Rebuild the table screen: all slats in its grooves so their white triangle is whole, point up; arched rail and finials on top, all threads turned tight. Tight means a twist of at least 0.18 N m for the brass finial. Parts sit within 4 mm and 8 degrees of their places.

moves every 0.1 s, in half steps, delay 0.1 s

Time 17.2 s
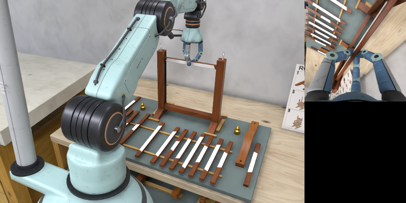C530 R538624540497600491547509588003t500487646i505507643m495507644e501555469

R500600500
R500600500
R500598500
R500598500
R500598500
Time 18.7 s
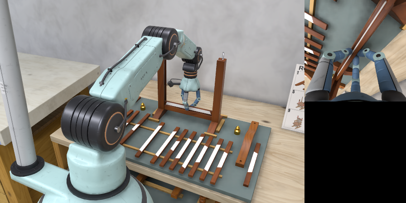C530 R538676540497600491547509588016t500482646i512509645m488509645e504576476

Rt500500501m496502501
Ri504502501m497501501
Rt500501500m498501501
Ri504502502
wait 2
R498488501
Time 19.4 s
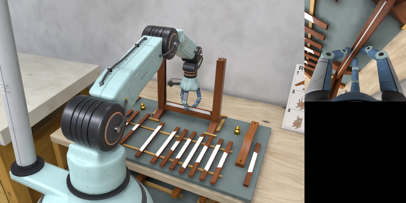C530 R538675540497600491547509588026t500479647i518510647m481511647e504576476

R498472501
R498458501i499500500m501500500
R500456500i498499499
R499464498
R497476492i498499499
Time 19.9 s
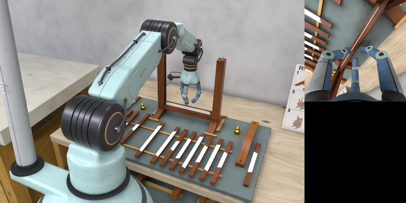C530 R538666540497600491547509588027t500479647i519511647m481511647e504571475

R492486476500496500500
R489498456501486502500
R489510426502464503500
R491520402505440504500
R493522395505424504500
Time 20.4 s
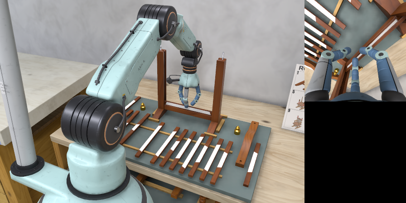C530 R535666527498600493528508596026t500479647i518510647m482511647e503558470

R495524396505418504500
R494524399505416504500
R493524400505414504500
R493524400504414502500
R494524399503416500500
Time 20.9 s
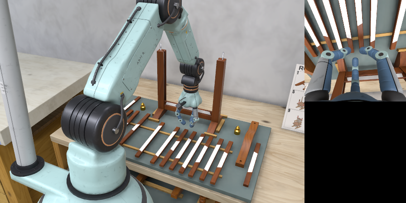C530 R534672499499600498451501587025t500479647i518510647m482511647e504543458

R494526399503424500500
R493530408503436500500
R495532436502460499500
R498530467499482498500
R499518488
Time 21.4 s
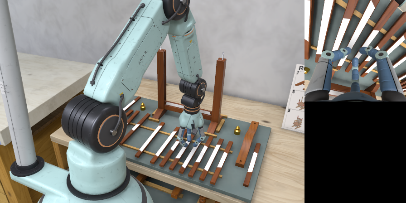C530 R532680477500600501413500548025t500479647i518510647m482511647e508538451

R500506497500498500500
hold
hold
hold
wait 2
R501508502
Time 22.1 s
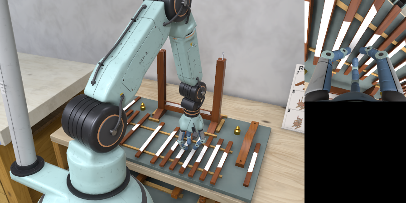C530 R532682476500600500412500547025t500479647i518510647m482511647e509540451

R503518500
R503520500
R500514500
R500506500
hold
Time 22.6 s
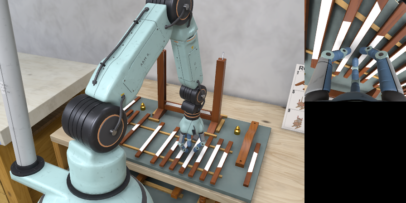C530 R533685476500600500412500547025t500480647i518510647m482511647e511542453

R505504496498502501500
R509504496
R511506494500500500500
R512508493
R510508493
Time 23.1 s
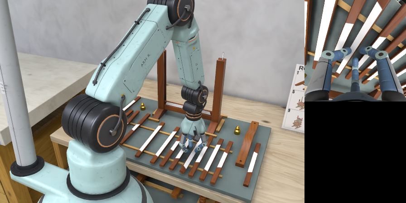C530 R535686475501600500412501547025t500480646i518510647m482511647e513544452

R511506494t500499500
R509504496
R506502498
R502500499
hold
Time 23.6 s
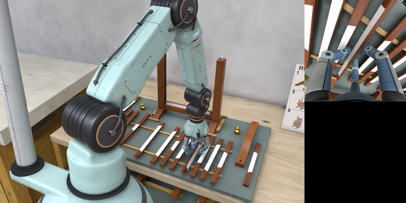C530 R537687474500600500412500547026t500479647i518510647m482511647e514544452

Rt500505500i496498500m505497500
hold
Rt500505500i496498500m505497499
Rt500505500i496497500m506497499
Rt500501500i496497500m505497500
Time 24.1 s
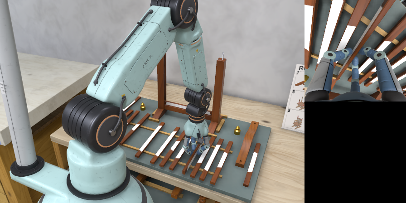C530 R537687474500600500412500547016t500484647i514508647m486508647e514544452

Ri500499500m505497500
Rt500513493i486491491m513491491
Rt500525485i473484479m525484479
Rt500533477i467480468m531480468
Ri473481473m526480473
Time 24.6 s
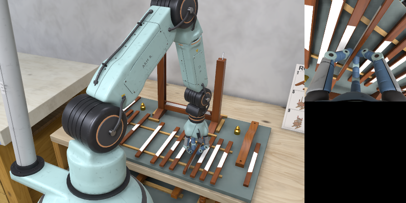C530 R537687474500600500412500547004t500486646i506506644m495506644e514544452

Ri471481472
Rm525479474
hold
R500496500
R500480503
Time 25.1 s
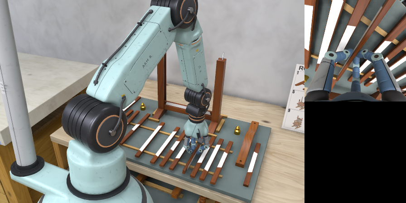C530 R537687474500600500412500547003t500487645i505506643m495506643e514544452

R499458508500502500500m524478474
R498428527500514503500
R495406544500528503500
R494398555498540504500t501530480m524477475
R494404562499548506500
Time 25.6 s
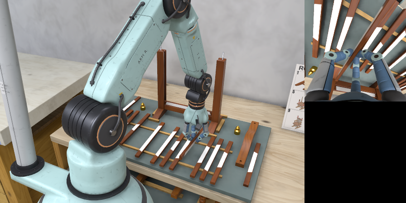C530 R536670481499600500420500560003t500487645i505506643m495506643e505532447

R495408564498554507500m528481471
R494412562498556507500
R493414558498556507500
R495414556496556505500
R495416556495558506500
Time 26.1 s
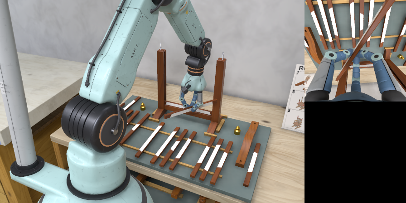C530 R534647496494600500455498589003t500487645i505506643m495506643e498527445

R494416559495558506500
R494416559495558506500
R494414559495556506500
R493412560494554505500
R494410562492552506500
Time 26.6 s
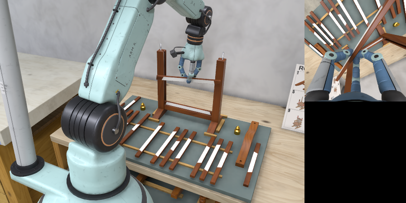C530 R532620513488599499513502599003t500487645i505506643m495506643e495528447

R494414562494546505500
R496422558495540504500
R500446547497526502500
R506472535500512503500
R506490518
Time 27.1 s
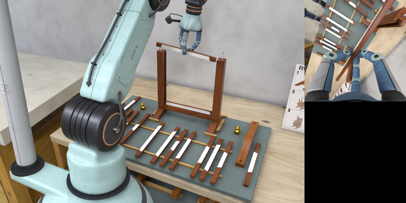C530 R531601527484599499546508589003t500487645i505506643m495506643e497534454

R504498505500502500500
hold
hold
hold
hold
hold
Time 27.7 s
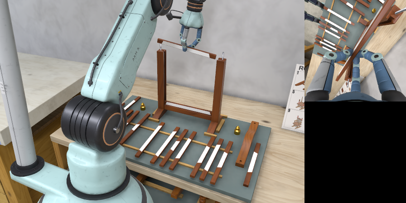C530 R532600530484599499548508587003t500487645i505506643m495506643e498536455

R516506531500498500500
R529514558500496500500
R528520557
R519516536
R508512514
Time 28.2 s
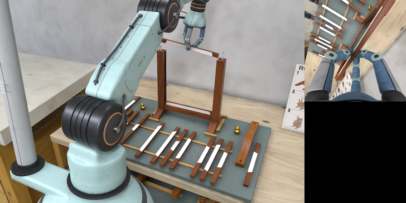C530 R537602540484599499546509588003t500487645i505506643m495506643e504554466

R502514503
R500516500
R503518500
R504516499498500494500
R503516498496500491500
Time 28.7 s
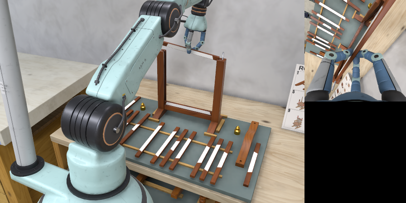C530 R538606540484599499546508588003t500487645i505506643m495506643e505555467

R500516500494500489500
R500518500494500489500
R498524501496500491500
R497526502497500492500
R498516501498500494500
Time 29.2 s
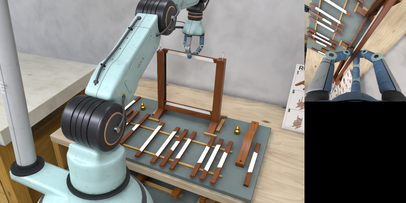C530 R538612540493600494547508588003t500487645i505506643m495506643e502553467

R500506500
hold
hold
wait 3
R500520500499500498500
R498546501498500497500
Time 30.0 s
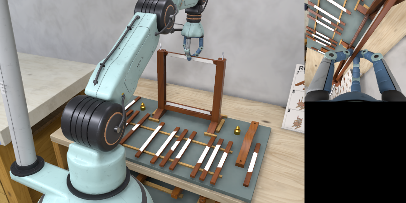C530 R538614540495600494547508588003t500487645i505506643m495506643e501553467

R498576501498500497500
R498598501
R498608501
R500608500
R500608500
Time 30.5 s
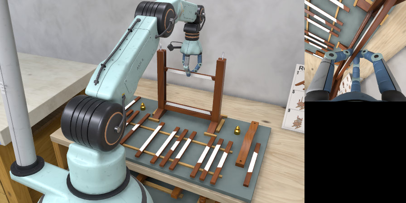C530 R538635540497600492548508588003t500487645i505506643m495506643e501557470

R500608500
R500608500
R498600501
R498576501
R500546500t500523486i478484480m522484480
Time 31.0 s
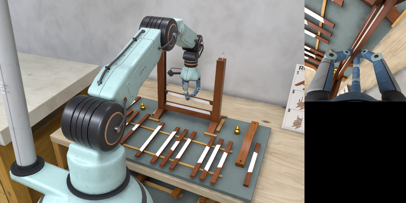C530 R538665541497600492548508588003t500487645i505506643m495506643e504570474

R500522500t500508496i492494494m508494494
Rt500499500i501500500m499500500
Rt500497500i502501500m498501500
Rt500496499i504502500m496502500
hold
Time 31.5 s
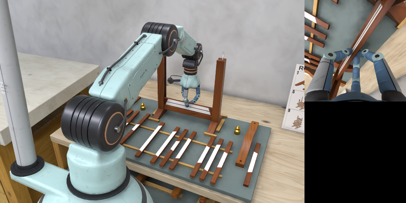C530 R538671541497600492548508588008t500484646i507507644m493508644e504573475

Ri502501500m498501500
Rt500500501i504501501m495502501
Rt500499501i506501502m494501502
Rt500499501i506501502m494501502
Ri505501502m495500502
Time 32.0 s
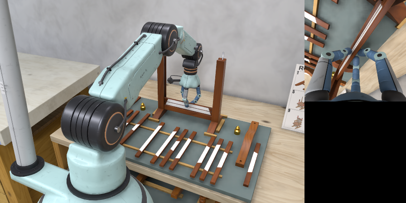C530 R538671541497600492548508588019t500481646i514509645m487510645e504573475

hold
hold
R500486500t500499500
R500470500
R499460498
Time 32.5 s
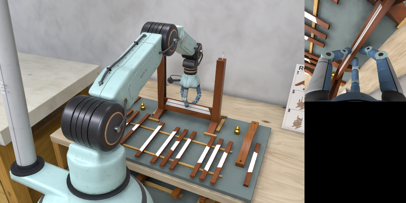C530 R538670541497600492548508588023t500480646i517510646m483510647e504572475

R499458498
R499462498
R495474494
R486488481500496500500
R469500466501486502500
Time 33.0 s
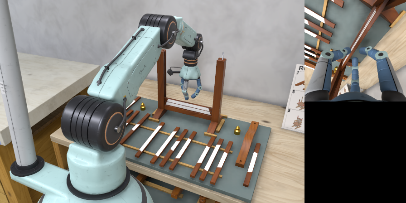C530 R537660540497600493548508588024t500479646i517510646m483510647e503565473

R447514450502462503500
R428526437504438505500
R421530434505424504500
R422530436505416504500
R426530438505414504500
